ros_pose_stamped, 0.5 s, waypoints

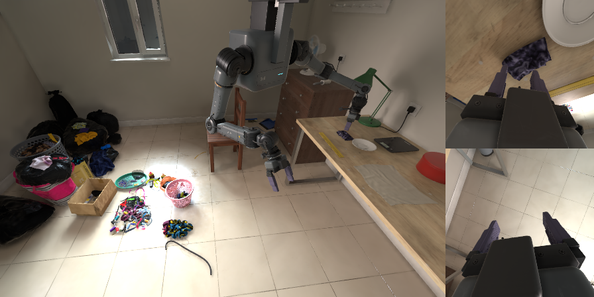R 445 -249 963, 57 0 -82, 0 -100 0, 94. L 315 676 869, 0 1 -100, 26 -97 -1, 50. Base. Camera 765 -820 1607, -65 47 -60, 59 81 0
right_pose: {position: {x: 0.4453, y: -0.2494, z: 0.9633}, orientation: {x: -0.955, y: -0.001, z: -0.297, w: 0.001}}
right_gripper: {position: 0.0940}
left_pose: {position: {x: 0.3150, y: 0.6758, z: 0.8685}, orientation: {x: -0.991, y: -0.132, z: -0.001, w: 0.003}}
left_gripper: {position: 0.0504}
base: {forward: 0.0000, left: 0.0000, turn_left: 0.000}

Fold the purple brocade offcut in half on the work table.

right_pose: {position: {x: 0.4453, y: -0.2495, z: 0.9633}, orientation: {x: -0.955, y: -0.001, z: -0.297, w: 0.001}}
left_pose: {position: {x: 0.3351, y: 0.6827, z: 0.8744}, orientation: {x: -0.911, y: -0.412, z: 0.000, w: 0.003}}
